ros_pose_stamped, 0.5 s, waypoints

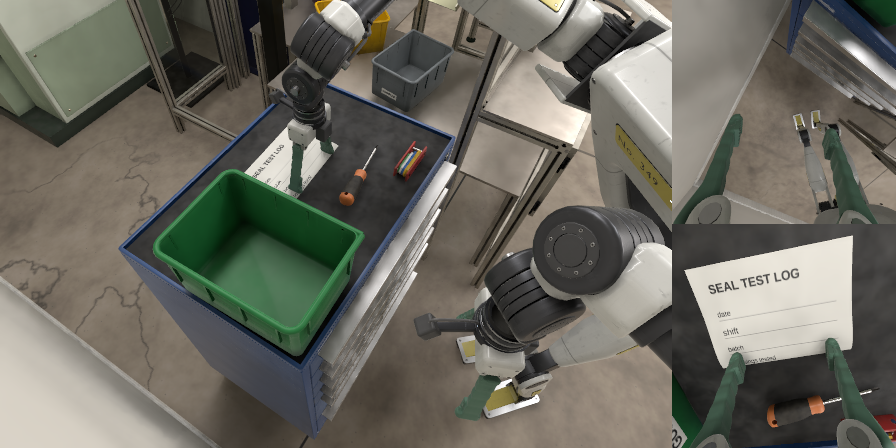R 643 -351 19, 0 0 -100, -68 -73 0, 124. L 503 176 126, 0 0 -100, -38 -93 0, 124. Camera 748 313 780, -14 -54 -83, -97 22 1
right_pose: {position: {x: 0.6431, y: -0.3509, z: 0.0188}, orientation: {x: 0.930, y: -0.367, z: 0.000, w: 0.000}}
right_gripper: {position: 0.1240}
left_pose: {position: {x: 0.5030, y: 0.1756, z: 0.1258}, orientation: {x: 0.981, y: -0.192, z: -0.002, w: 0.002}}
left_gripper: {position: 0.1240}

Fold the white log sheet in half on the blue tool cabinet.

right_pose: {position: {x: 0.6515, y: -0.3587, z: 0.0424}, orientation: {x: 0.930, y: -0.366, z: 0.000, w: 0.000}}
right_gripper: {position: 0.1016}
left_pose: {position: {x: 0.5025, y: 0.1758, z: 0.1262}, orientation: {x: 0.981, y: -0.192, z: -0.001, w: 0.002}}
